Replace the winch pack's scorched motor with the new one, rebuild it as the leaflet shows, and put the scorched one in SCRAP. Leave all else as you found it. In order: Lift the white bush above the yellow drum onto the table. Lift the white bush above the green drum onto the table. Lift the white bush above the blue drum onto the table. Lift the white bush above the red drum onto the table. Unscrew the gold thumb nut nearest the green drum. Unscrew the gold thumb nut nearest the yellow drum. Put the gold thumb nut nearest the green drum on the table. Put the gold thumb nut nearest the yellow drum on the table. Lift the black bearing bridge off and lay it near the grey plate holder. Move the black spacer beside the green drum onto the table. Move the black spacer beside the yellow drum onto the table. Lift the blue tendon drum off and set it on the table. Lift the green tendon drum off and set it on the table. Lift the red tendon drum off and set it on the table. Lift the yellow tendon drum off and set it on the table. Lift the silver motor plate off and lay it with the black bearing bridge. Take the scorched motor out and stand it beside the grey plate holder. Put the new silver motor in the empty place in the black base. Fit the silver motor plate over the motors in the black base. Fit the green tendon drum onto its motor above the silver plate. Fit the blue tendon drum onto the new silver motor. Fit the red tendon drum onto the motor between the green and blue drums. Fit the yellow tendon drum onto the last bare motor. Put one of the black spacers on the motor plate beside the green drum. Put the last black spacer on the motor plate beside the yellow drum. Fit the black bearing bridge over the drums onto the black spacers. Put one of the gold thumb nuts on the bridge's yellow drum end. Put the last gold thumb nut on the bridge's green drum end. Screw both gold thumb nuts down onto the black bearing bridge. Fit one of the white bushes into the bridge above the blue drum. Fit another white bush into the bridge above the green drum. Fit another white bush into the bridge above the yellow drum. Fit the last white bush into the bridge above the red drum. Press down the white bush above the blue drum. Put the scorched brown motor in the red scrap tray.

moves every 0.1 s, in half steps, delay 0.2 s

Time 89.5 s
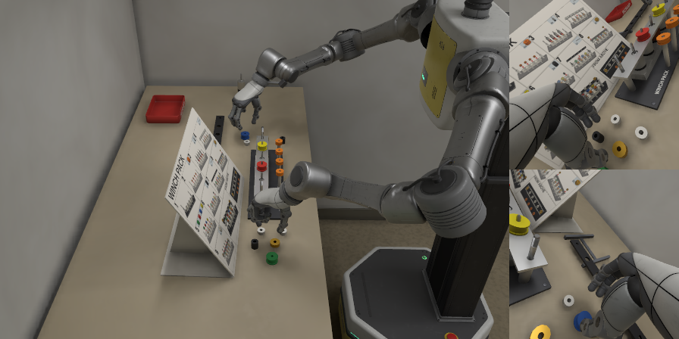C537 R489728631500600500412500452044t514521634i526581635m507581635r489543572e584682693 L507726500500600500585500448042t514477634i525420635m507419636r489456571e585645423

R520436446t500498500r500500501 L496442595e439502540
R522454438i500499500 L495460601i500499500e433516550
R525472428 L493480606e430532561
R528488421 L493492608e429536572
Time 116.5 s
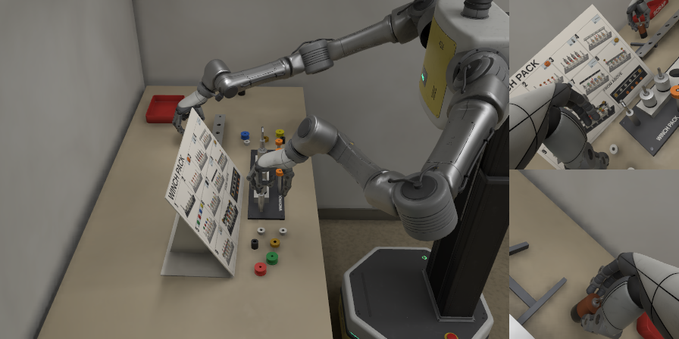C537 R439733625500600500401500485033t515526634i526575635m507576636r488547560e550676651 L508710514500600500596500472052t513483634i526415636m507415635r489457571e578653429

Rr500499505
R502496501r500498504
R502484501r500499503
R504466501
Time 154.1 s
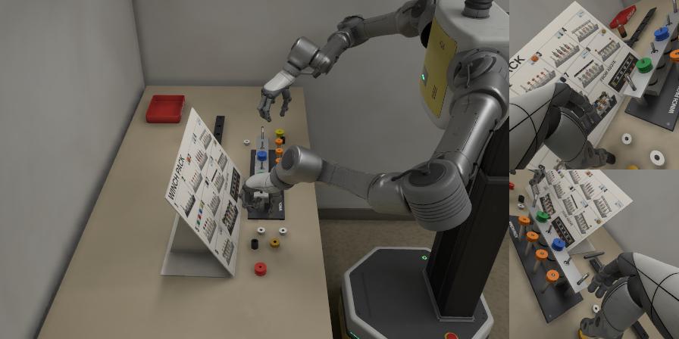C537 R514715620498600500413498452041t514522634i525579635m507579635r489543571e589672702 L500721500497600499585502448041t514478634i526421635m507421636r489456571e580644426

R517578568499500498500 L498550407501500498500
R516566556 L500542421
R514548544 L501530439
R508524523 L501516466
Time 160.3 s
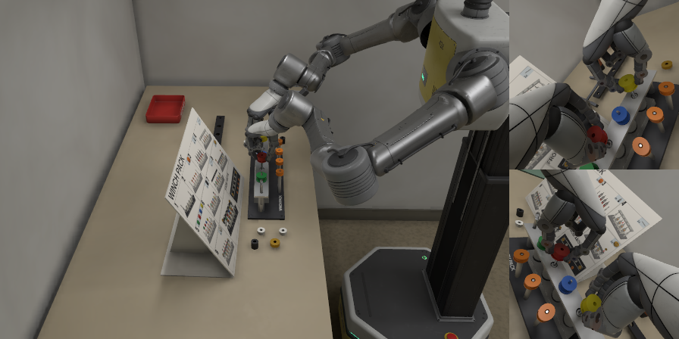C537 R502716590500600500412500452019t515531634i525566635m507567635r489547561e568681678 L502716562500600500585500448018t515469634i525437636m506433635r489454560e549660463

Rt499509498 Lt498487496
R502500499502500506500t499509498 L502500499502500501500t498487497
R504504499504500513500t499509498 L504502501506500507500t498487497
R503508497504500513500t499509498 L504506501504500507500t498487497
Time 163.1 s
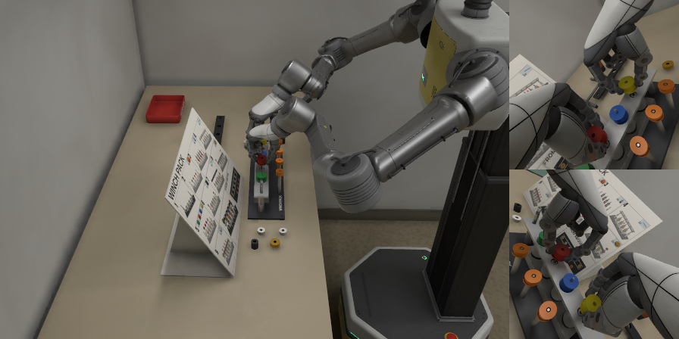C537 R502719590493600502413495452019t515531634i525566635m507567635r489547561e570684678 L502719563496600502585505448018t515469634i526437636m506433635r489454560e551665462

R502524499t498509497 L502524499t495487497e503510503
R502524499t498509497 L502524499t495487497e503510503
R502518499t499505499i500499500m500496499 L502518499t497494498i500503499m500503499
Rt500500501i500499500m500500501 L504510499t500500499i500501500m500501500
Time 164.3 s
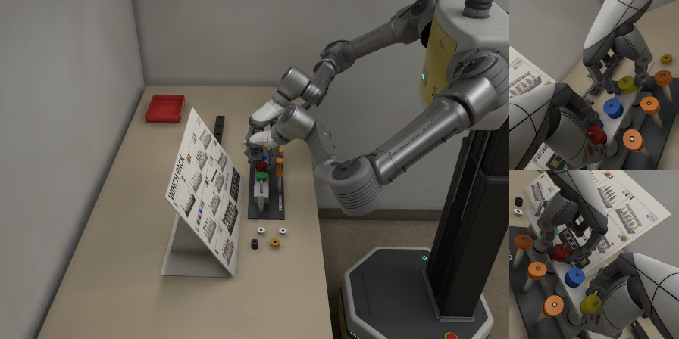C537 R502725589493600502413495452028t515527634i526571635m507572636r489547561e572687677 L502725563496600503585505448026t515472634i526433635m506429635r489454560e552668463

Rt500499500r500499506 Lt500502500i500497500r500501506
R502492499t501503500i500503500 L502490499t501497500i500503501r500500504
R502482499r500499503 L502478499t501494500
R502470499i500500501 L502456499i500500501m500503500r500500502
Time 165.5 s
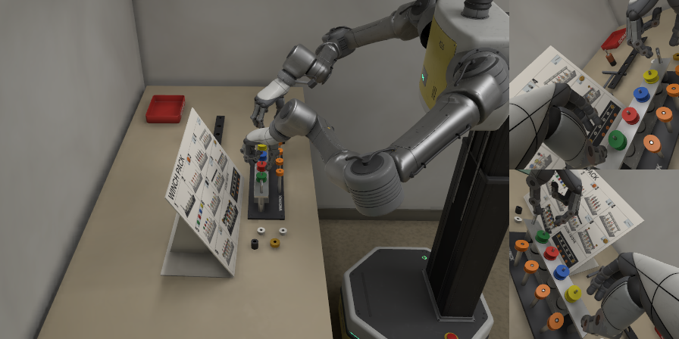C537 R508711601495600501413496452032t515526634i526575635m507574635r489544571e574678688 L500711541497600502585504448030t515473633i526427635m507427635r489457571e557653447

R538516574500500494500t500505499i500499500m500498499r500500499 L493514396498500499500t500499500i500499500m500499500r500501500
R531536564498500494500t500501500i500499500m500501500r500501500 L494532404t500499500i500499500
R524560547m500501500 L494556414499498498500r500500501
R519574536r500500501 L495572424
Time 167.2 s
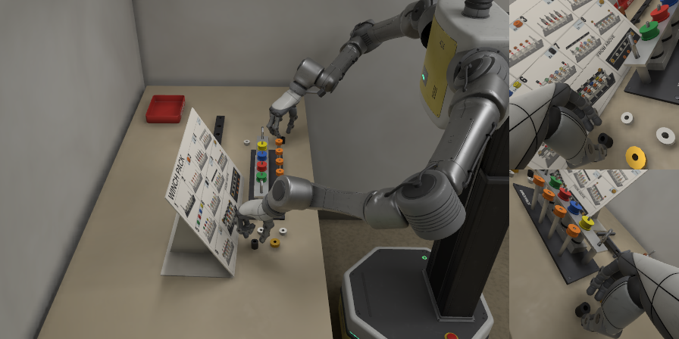C537 R521737628500600500413499452029t515528634i526573635m507573635r489544572e603679705 L496737496500600500586500448029t515472634i526427635m507426635r489457572e579652428

R500516500t501505500i500496500m500495500 L501516502t501495500i500505500m500505500
R502504501t501504500i500496500m500495500 Lt501495500i500505500m500505500
Rt501504500i500496500m500495500 Li500505500m500505500
Rt501504500i500496500m500495500 Lt501495500i500505500m500505500
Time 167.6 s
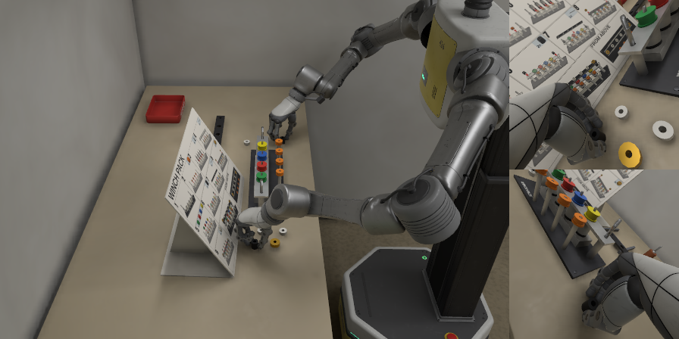C537 R521743627500600500413500451019t516534634i526569635m507568635r489544572e604682704 L496743496501600500586499448019t516466634i526432635m507431635r489457572e578656430

Rt500499500i500495500m500498500 Lt500499500i500501500m500501500
Rt500502499i500499500 Lt501493498i499502499m500502499r500500499
Rt501508497i499498499m500497498r500500498 Lt501488496i499504498m500504497r500500497
Rt502514496i499497499m500495498r500500497 Lt501486495i499506498m500506497
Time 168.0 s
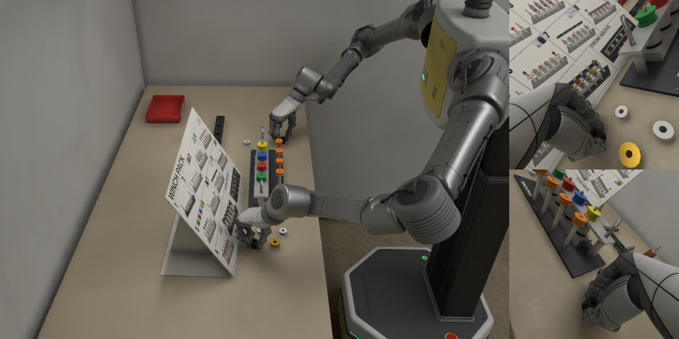C537 R521743628499600500413499452013t516535635i526565636m507564636r489544572e604682704 L496743496500600500586500448013t516464635i526436636m507435636r489457572e578656430

Rt501510497m500496498r500500497 Lt501488496i499507498r500500497
Rt501508498r500500497 Lt501488496i499508497m499507497r500500497
R502496499t500508498i499495498r500500497 L502496501t501488496r500500497
R502484499t500508498r500500497 L502482501t501488496r500500497
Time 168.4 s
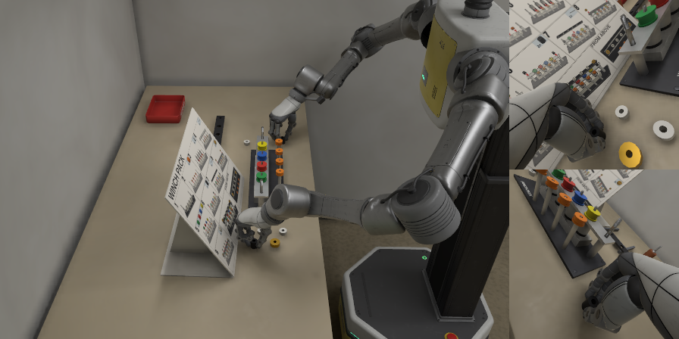C537 R521743628500600500413499452011t516537634i526566636m507564635r489544569e604682704 L496743496501600500586499448011t517462634i526435636m507435635r489457569e578656430

R500466500t501509498r500500497 L503464503t501488496i498507498m500505498r500499497e493472496
R494440493 L506442521t501488496r500499497
R489418482t501509497r500501497 L508424543t501488496r500499497
R485410475501500498500t501510497m499495498r500501497 L508418558t501488496r500499497
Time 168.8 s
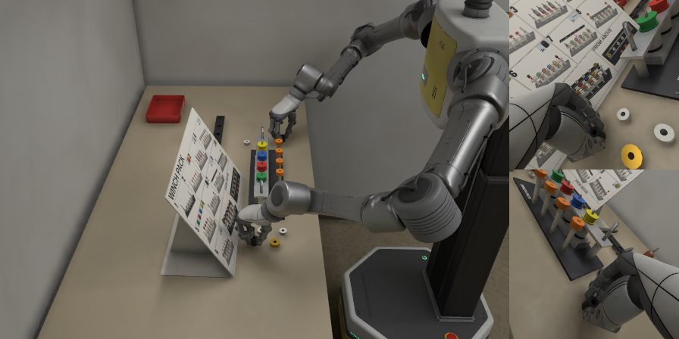C537 R521739628499600500412499452011t516537634i526565635m507564635r489544565e603681704 L496739497500600500586500448010t516462634i526436635m506436635r489456565e578653429

R480410473t501510497 L509420562t501488496
R472416466t501511496i499495498r500501498 L510424564t501488496r500499498
R465426458t501512496i499494498 L511426570t500488496r500499499
R457450444t501512496m500494497r500502499 L512444580t500488496e457492531
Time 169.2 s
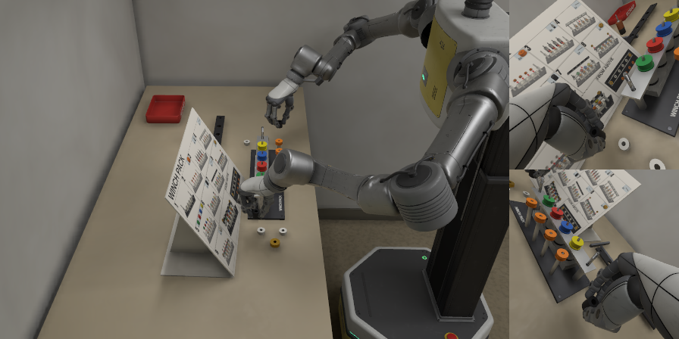C537 R517721623500600500412500452011t516537634i526565635m506564635r489545562e594673705 L498723508500600500586500448010t517462634i526435635m506436635r489455561e575647430

R450478433t500507498i499496499m500496498 L513466588t500488496e449506541
R454496440t500507498 L511486576t500488496e456518542
R467500457t500509498i499495499 L510498557t500488496e468522534
R485500477t500510497i499494498m500495498 L507500531t500488496e483514519
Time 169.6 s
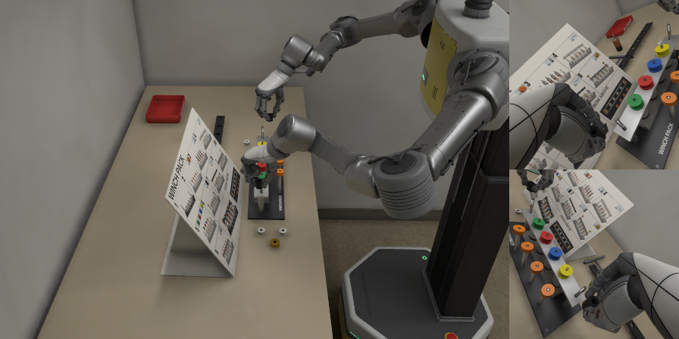C537 R507710611501600500412501452010t516538634i526566635m506564635r489547560e579672696 L500711525500600500586500448010t517462634i526435635m506436635r489454560e566645436

Rt500511497 L505498511t500488496e492504509
Rt500511497 Lt500488496
Rt500511497 Lt500488496
Rt499508498i499496499m500496499 Lt500488496
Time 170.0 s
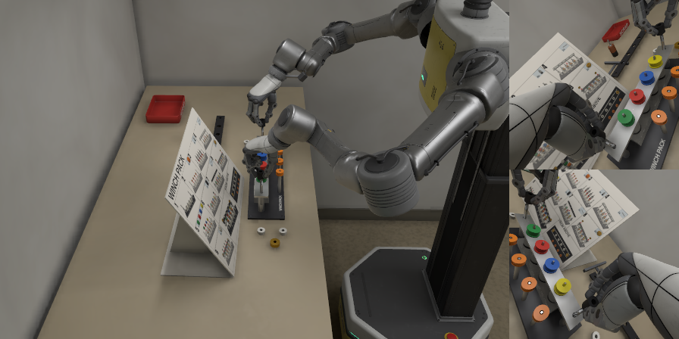C537 R502711605501600501412501452011t516537634i525565635m506564635r489547560e573673690 L501711533500600500586499448010t517462634i526435635m506436635r489454560e562648440

Rt499508498 Lt500488496
Rt499508498 L502500499t500488496
R501498502t499508497 L502500499t500488496
Rt499508497 Lt500488496
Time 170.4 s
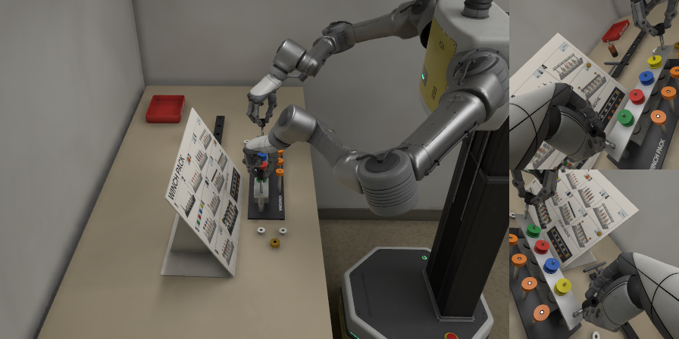C537 R502711605500600500412501452011t516537634i525566635m506564635r489547560e574674691 L501711533501600500586499448010t517462634i526435635m506436635r489454560e562648440

Rt499508497 Lt500488496i498508497
R502500499t499508498 Lt500488496
Rt499508498 Lt499488496
R504500501499500504500t499508498 L504500499502500501500t499488497
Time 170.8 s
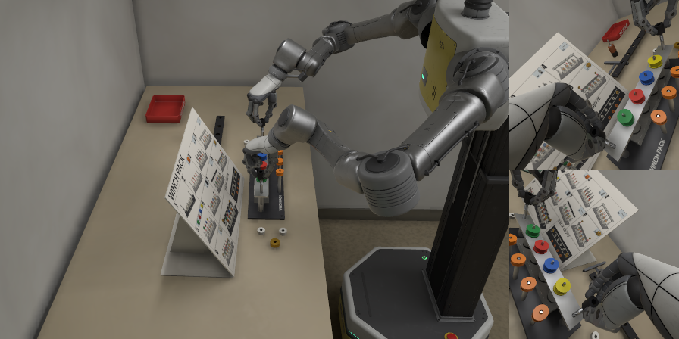C537 R502711605500600500412500452011t516537634i525566635m506564635r489547560e574673691 L501711533500600500586499448010t517462634i526435635m506436635r489454560e562648440

R507502502496500509500t499508498 L505502496505500503500t499488497
R507506502496500509500t499508498 L507506496505500503500t499488497
R504510501t499508498 L504510499t499487496i499507498m500505499
R502512501t499508498 L502510499t499487496
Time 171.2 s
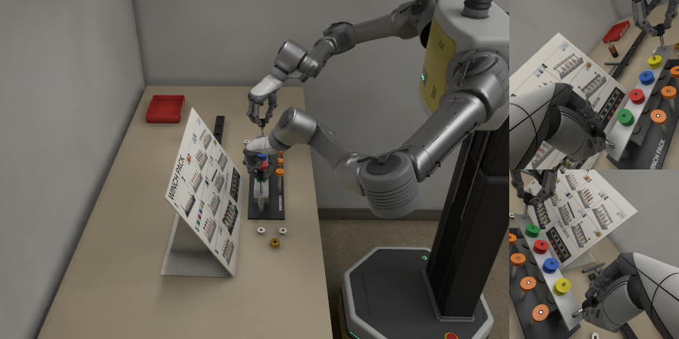C537 R503711605497600499412497452011t516537634i525566635m506564635r489547560e575675691 L501712532500600502586501448010t516462634i526436635m506436635r489454560e563649440

R500506500t498508497 Lt499487496
Rt498508497 Lt499488496
Rt498508497 Lt499488496
Rt498508498 Lt499488496
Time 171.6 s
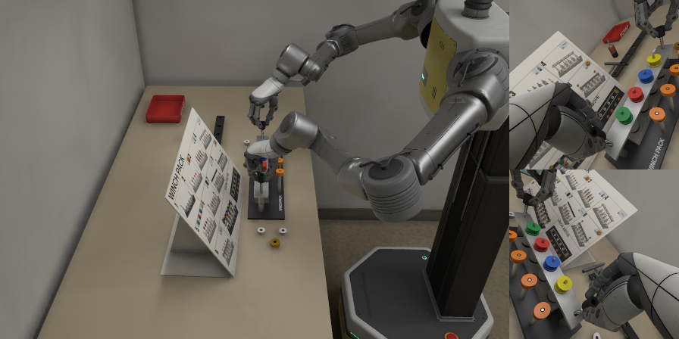C537 R503714606495600499413495452011t516537634i525566635m506564635r489547560e577677691 L501714532499600503586502448010t516462634i526436635m506436636r489454560e564650439

Rt498508498 Lt499488496
Rt498508498 Lt499488496
R502496501t498508498 Lt499488496
Rt498508498 L502496501t499488496
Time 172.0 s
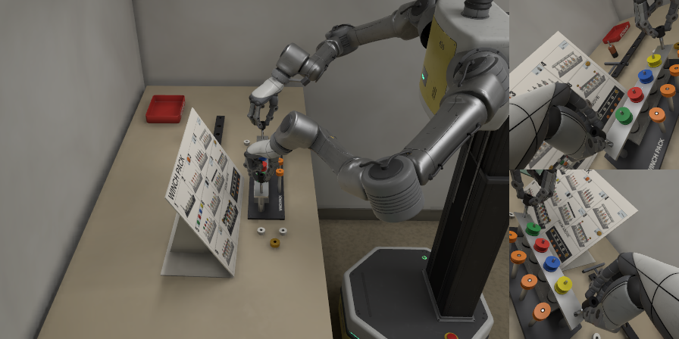C537 R503713605495600498413495452011t516537634i525566635m506564635r489547560e577677691 L501713532499600503586502448010t516462634i526436635m506436636r489454560e564650439

Rt498508498 Lt499488496m500505497
Rt498508498i500496499 Lt499488496
Rt498508497 Lt499488496
R502500499t498508497 L502500499t499488496
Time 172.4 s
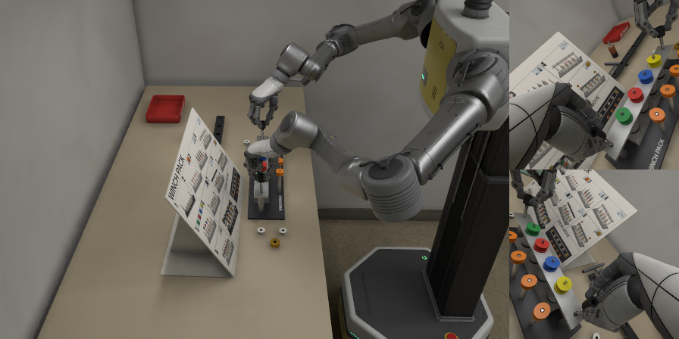C537 R503713606495600498413495452011t516537634i525566635m506564635r489547560e577677691 L501713532499600503586502448010t516462634i526436635m506436635r489454560e564650439

R502508499t498508497m500496498 L502508499t499488496m500505498
R502514499t497508498 L502514499t498488496
R502514499t497508498i499495499e499502498 L502514499t498488496i498508497
R502512499t497509497 L502512499t498488496
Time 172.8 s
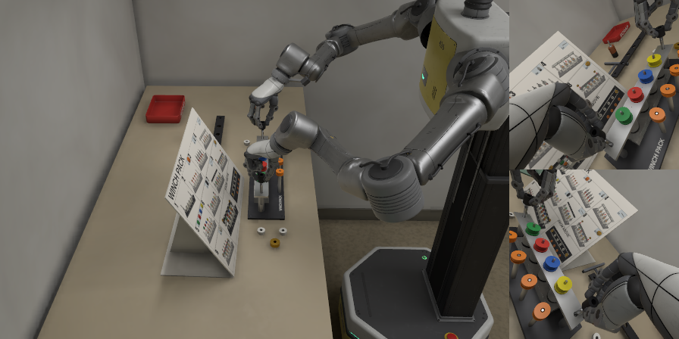C537 R503714606495600499413495452011t516537634i526565635m506564635r489547560e577677691 L501714532499600503586502448010t516462634i526436635m506436635r489454560e564651439

R502510499t498509497 L502510499t498488496
R502508499t498510497i499496498m500496498 L502508499t498488496i498507498
R502504501t497509497 L502504499t498488496
Rt497510497 Lt498488496
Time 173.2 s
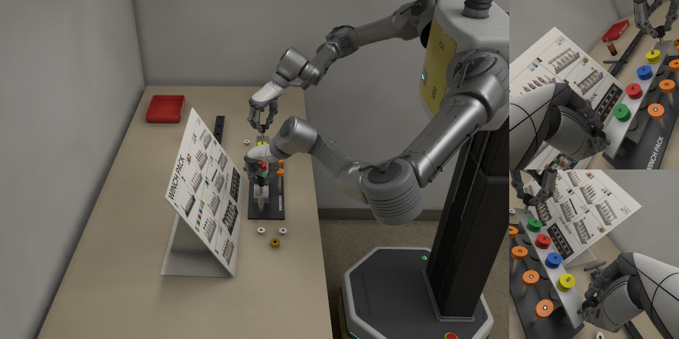C537 R503717605495600499413495452011t516537634i526565636m507563635r489547560e578678691 L501717532499600503585502448010t516462634i526436635m506436635r489454560e565653440

Rt497509497 Lt498488496
Rt497509497 Lt498488496i499508497
R502500499t497509498i499495499 L502500501t498488496
R502512499t497509498 L502510501t498488496
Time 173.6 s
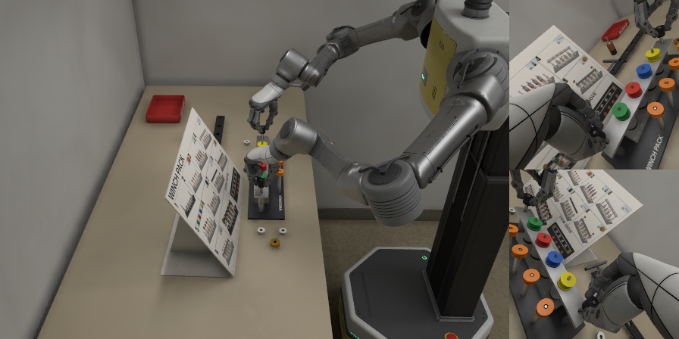C537 R503718605495600498413495452011t516537634i526565635m507563635r489547560e578678691 L501718532499600503586502448010t516462634i525436635m506436635r489454560e565653440

R502522499t497509497 L502522499t498488496
R502526499t497510497 L502526499t498488496i498507498
R502522499t498507498i499496499m500497499 L502524501t498491497i499505498m500503499
R502514499t499502500i500499500m500499500 L502514501t499497499i500502499m500501499
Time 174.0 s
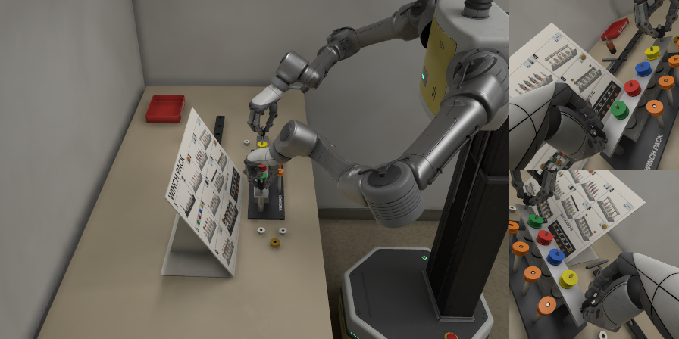C537 R503721605495600498413495452011t516537634i526565635m507563635r489547560e579680691 L501720532499600503586502448010t516462634i526436635m506436635r489454560e565655440

Rt500499500i500501500m500501500 L502504499t500501500i501500500m500499500
R502500501 Li500499500
Rt500499500i500501500m500501500 Lt500501500m500499500
Rt500499500i500501500m500501500 Lt500501500i499499500m500499500
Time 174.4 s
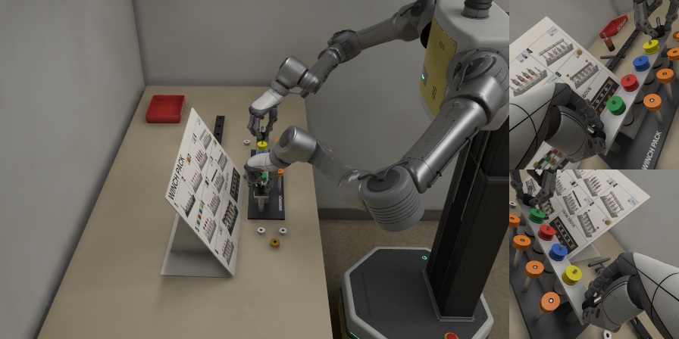C537 R503724605495600498413495452012t516536635i526565636m507564635r489547560e580682690 L501724532499600503585502448012t516463634i527435635m506435635r489454560e566658441

Rt500497500i500503500m500503500 Lt500503500i499497500m500497500
Rt499493500i500507500m500508500r500499503 Lt499507500i499493500m500492500r500501503
Rt499494500m500506500r500499506 Li500493500r500502506
Ri500503500m500504500 Li500496500m500496500r500503507
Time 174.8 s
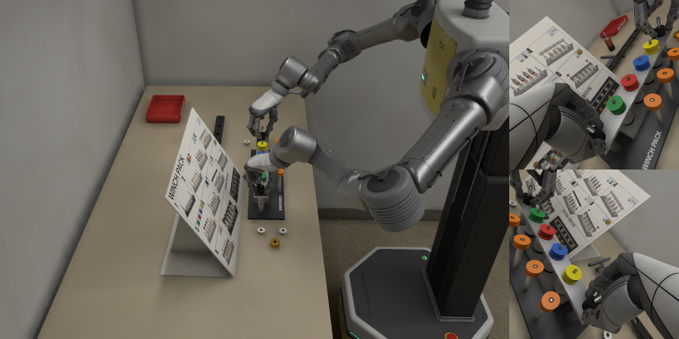C537 R503724605495600498413495452016t516534634i526567635m507566635r489547560e580682690 L501724532499600503586502448015t516465634i526434635m506434635r489454560e566658441

R502496499t500499500r500499506 L502496501t500501500r500502507
R502490499r500498505 L502486501r500500505
R502482499r500498504 L502470499
R502474501 L502446499r500500502e490460494
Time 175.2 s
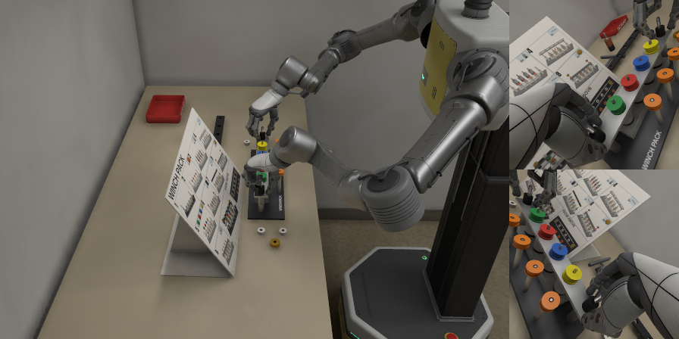C537 R503724605495600498413495452027t515529634i526573636m507572635r489545567e580682690 L501724532499600503586502448028t515471634i526427635m506427635r489457568e566658441

R502468501t500499500i500501500m500502500r500500501 L500430506500498500500t500502500i500498500m500498500e483450499
R502452501t499496500i500505500m500505500r500500501 L482432532500492500500t499506500i500495500m500495500
R497442505500502500500t499492500i500508500m500508500 L461442561499486498500t499508500i500492500m500492500
R482462526499508498500m500507500 L451450576499482498500
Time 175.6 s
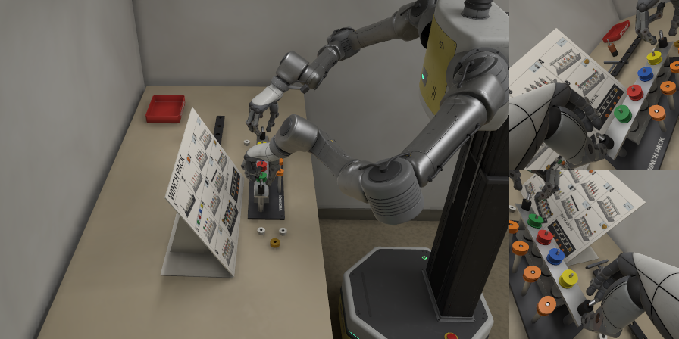C537 R503719605495600498413495452027t515529634i526573635m507572635r489544571e579679691 L501714532499600503586503449028t515471634i526427635m506427635r489457571e564651439

R466486549499512498500 L448452579498480501500
R463500558499514498500 L450452579498480501500
R463502558500516500500 L452452580498480501500
R463510558500516500500 L452452578498480501500e444478597
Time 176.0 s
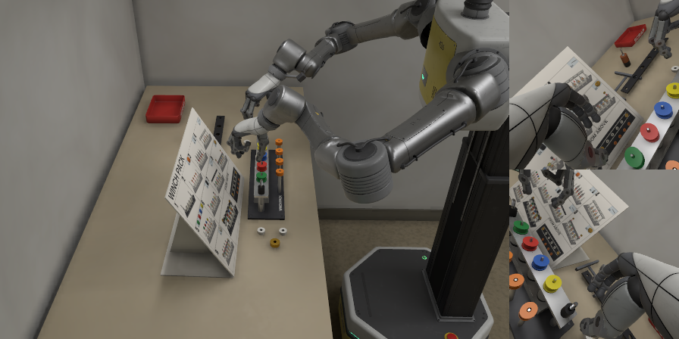C537 R499711611496600499410496456043t514521634i526580636m507580635r489544571e577674693 L491703547500600502592501460043t514478634i526419635m506419635r489457571e551649454

R462516557500516500500 L450452579499480502500e449472600
R463522554502514499500 L450452579499480502500
R465526552502514499500 L449454577500480500500
R465526552500514500500 L449464577500480500500
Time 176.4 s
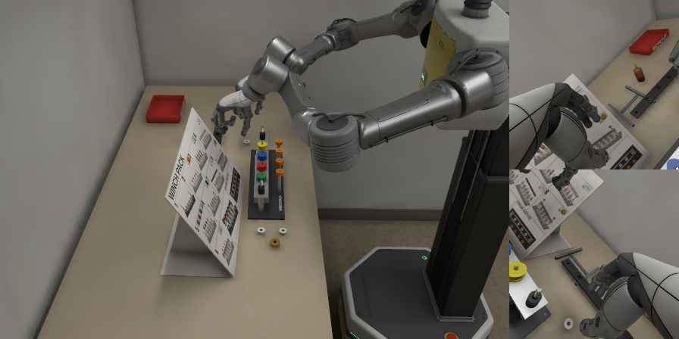C537 R490714624497600498406496467043t514521634i526581636m507581635r489544571e579673695 L479693565500600501597500475044t514479634i526419635m506419635r489457571e539644474

R465528552500514500500 L451482576499480502500
R465528552502514499500e494502493 L458526564499484502500
R465526552502516499500e489500491 L468568549499488502500
R464526550500516500500 L476592532501490504500
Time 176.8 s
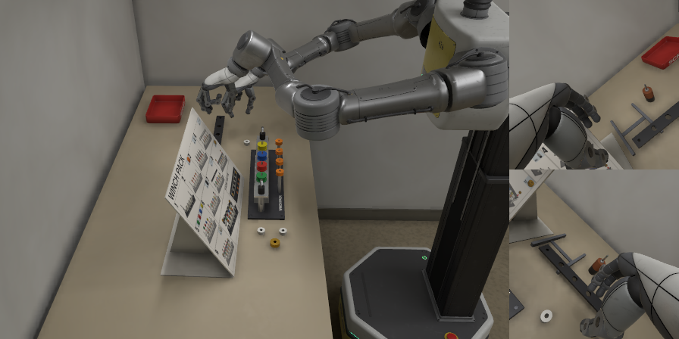C537 R481720636498600499403498477043t514521634i526581636m507581635r489544571e579674695 L468686582501600500599499489044t514479634i526419635m506419635r489457571e532640498

R464526550500514500500 L483598521501492504500
R464526550502514501500 L491602513e512552542
R466526549502514501500 L496606507
R466526549502514499500 L499606502
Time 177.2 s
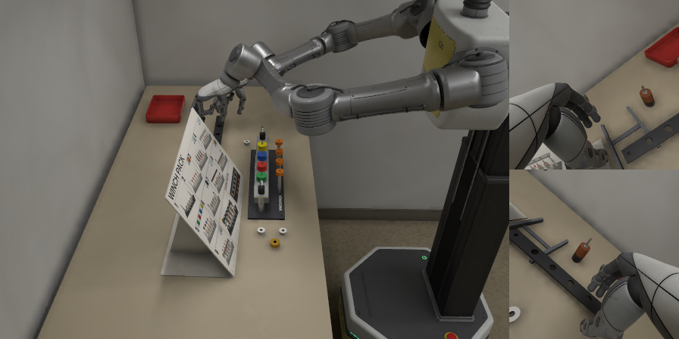C537 R473727648499600499401499488043t514521634i526581636m507581635r489544571e577674693 L462703591501600500600499498044t514479634i526419635m506419635r489457571e533649512

R468526549502514499500 L503604497
R475520536500510500500 L505588495
R484510523501506502500 L505566495
R494502510 L503536495
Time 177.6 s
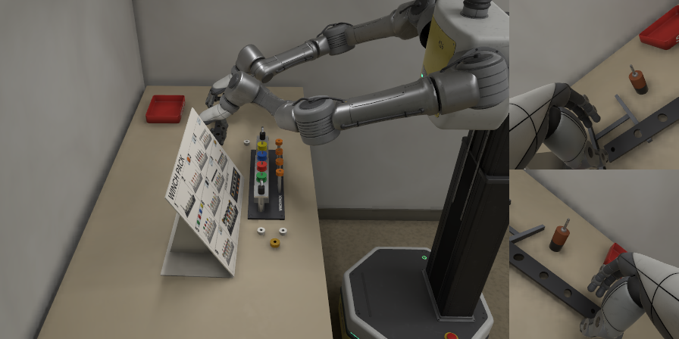C537 R465734659500600500400500499043t514521634i526581636m507581635r489544571e574675690 L461726593501600500600499498044t514479634i526419635m506419635r489457571e537661519

hold
hold
L503498497
R501498498 L503498497500498500500
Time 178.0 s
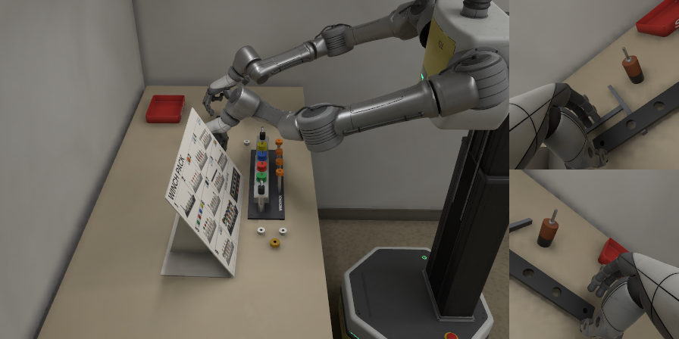C537 R463735663500600500400500502043t514521634i526581636m507581635r489544571e573676689 L461735593500600500600500498044t514479634i526419635m506419635r489457571e539666521

hold
R501504498500502500500 L503506497e501498510
R501516498 L503518497
R501526498t501506500i500496500m500497500 L503528495t501495500i500503500m500503500
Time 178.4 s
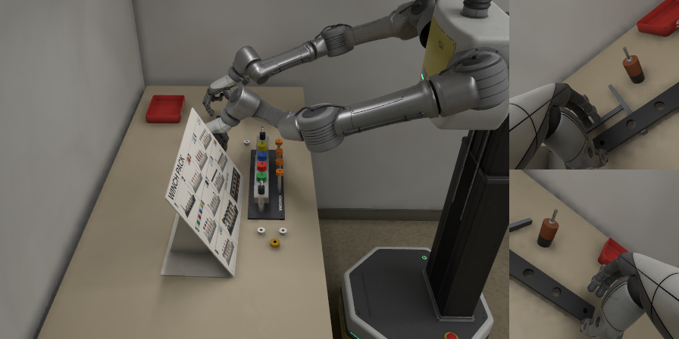C537 R462735663500600500400500502043t514521634i526581636m507581635r489544571e573676689 L461735592500600500600500499044t514479634i526419635m506419635r489457571e539666521

R501528498t501507500i500495500m500495500 L503530495t501494500i500505500m500504500
R501520498i500495500 L503522497t501494500m500504500
R503508497t501505500i500495500m500495500 L503508497t501495500i500505500m500504500
Rt501505500i500495500m500495500 L503500497t501496500i500505500m500504500
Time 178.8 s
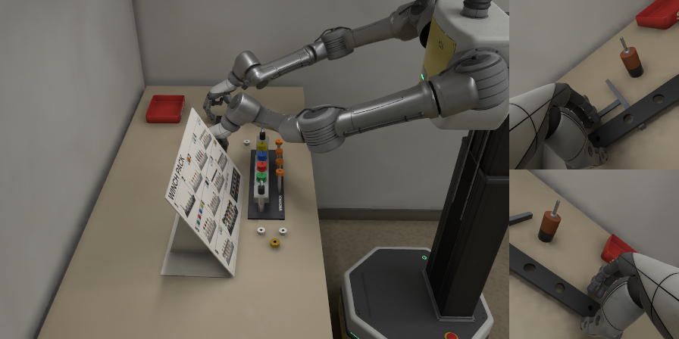C537 R462741662500600500400500502037t514525634i526578636m507578635r489544571e573678686 L461741592500600500600500499038t514475634i526422635m506421635r489457571e541668522

Ri500494500 Lt501496500m500504500
Rt500504499i499498500m500499500 Lt500501500i500499500m500504500
Rt501512496i499495498m500496498r500500498 Lt500495499i499502500m500501500
Rt502520494i498491497m500493497r500500497 Lt501487496i499506498m500504498r500499498
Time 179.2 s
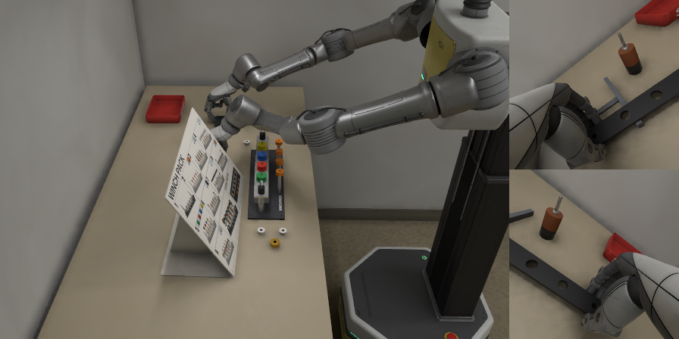C537 R462742662500600500400500503029t515528635i526573636m507573636r489544571e573679686 L461742592500600500600500499030t515472635i526426636m506426635r489457571e541669523

Rt502522493i499489496m500490496r500500497 Lt502478494i499510498m500507497r500500497
Rt502521494i499489497r500500497 Lt502478493i499511497m500509496r500500497
Rt502521494r500500497 Lt502480494r500500497
Rt502521494r500500497 Lt502480494m500510497r500500497
Rt502521494r500500497 Lt501480494r500500497
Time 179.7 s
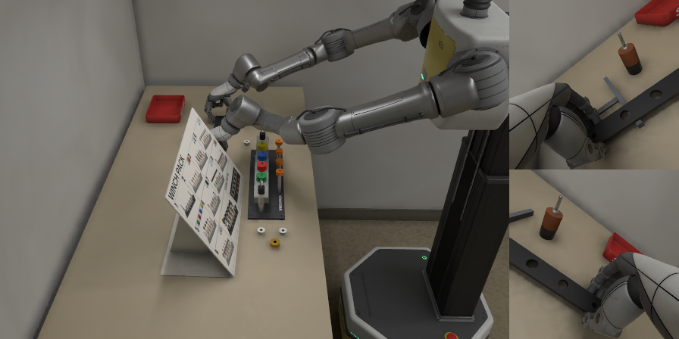C537 R462742662500600500400500503027t515530634i526573635m507573635r489544568e573679686 L461742592500600500600500499027t515469634i526427635m507426635r489457569e541669523

Rt502521494r500501497 Lt501480494r500500497
Rt502521494r500501497 Lt501480494r500499497
Rt502521494r500501497 Lt502480494r500499497
R503496495t501521494 L503496497t502480494r500499497
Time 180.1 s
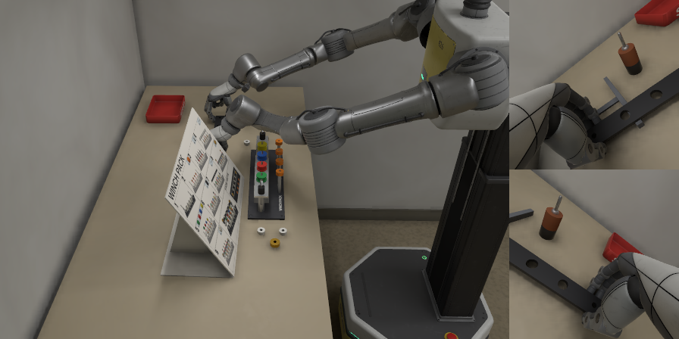C537 R462742662500600500400500503027t515530634i526573635m507573635r489544564e573679686 L461742592500600500600500499027t515470634i526427635m507426635r489456565e541669523

Rt501521494r500501498 Lt502480494r500499498
Rt501521494 Lt502480494
Rt501521494r499502499 L503498497t502480494r500498499
R501496498t501521494 Lt502480494
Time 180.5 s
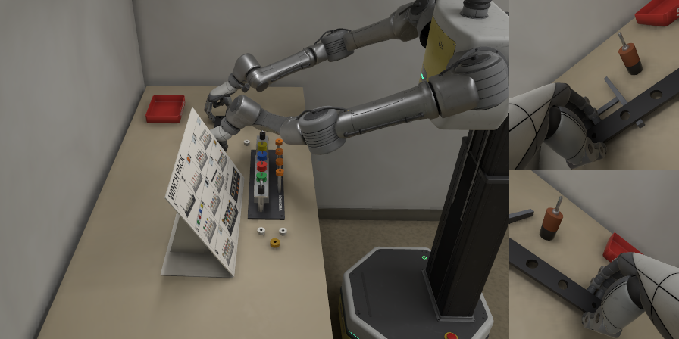C537 R462742662500600500400500503027t515530634i526573635m507573635r489545561e573679686 L461742592500600500600500499027t515470634i526427635m507427635r489455561e541669522

R501494498t501521494 L503494497t502480494
R503478497t501521494 L503478497t501480494
R503458497t501521494 L503458497t501480494
R503430497t501521494 L505432496t501480494
R505408495t501521494e490456522 L505408495t501480494e479452477
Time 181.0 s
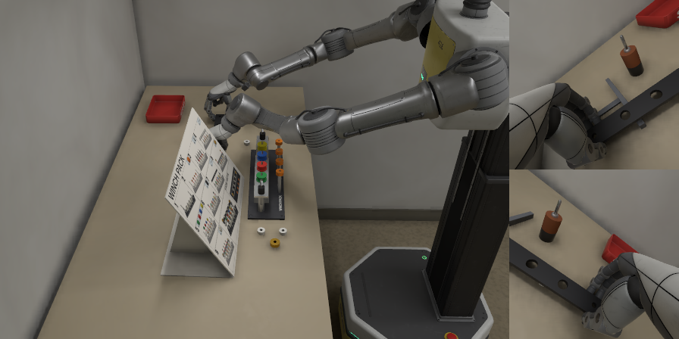C537 R462739662500600500400500503027t515530634i526573635m507573635r488547560e573678686 L461739591500600500600500499027t515470634i526427635m507427635r489453560e540669521

R506396492t501521494 L506398492t501480494e477444477
R508396491t501521494 L508396491t502480494e481446478
R507396490t501521494 L507396490t502480494e484448480
R509398487t501520494 L511398487500500500500t501480494e485448477
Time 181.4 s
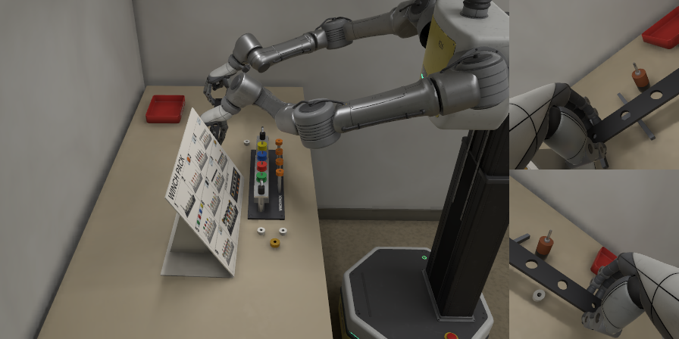C537 R463720661499600500400499503027t515530634i526573635m507573635r488547560e573670692 L462720590499600500600501499027t515470634i526427635m507427635r489453560e536660515

R516400477t501520494 L517402479t501480494e489450468
R524404466500500500500t501521494 L524406466t501480494e490452459
R532416453501500502500t501521494 L532418453500502500500t501480494e495460445
R538434443t501521494 L540434443t501480494
